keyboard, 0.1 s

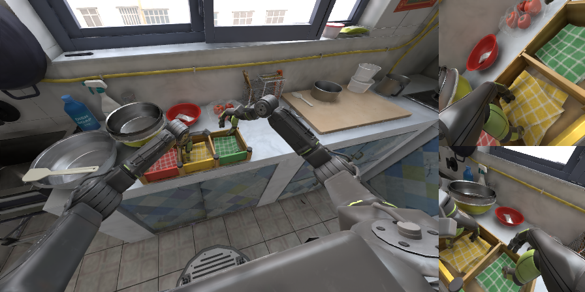R 27 446 504, -35 93 -6, -51 -14 85, 35, tips 15 22 124, 23 72 125, 6 72 125, -10 41 66, -21 39 59. L -150 559 453, -3 98 -18, 12 -18 -98, 57, tips 15 -10 124, 24 -82 125, 7 -83 125, -10 -40 66, -22 -39 60. Base. Head -15 48. Camera 599, 0 74 67, 100 0 0

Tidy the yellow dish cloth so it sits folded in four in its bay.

L> d1 s1
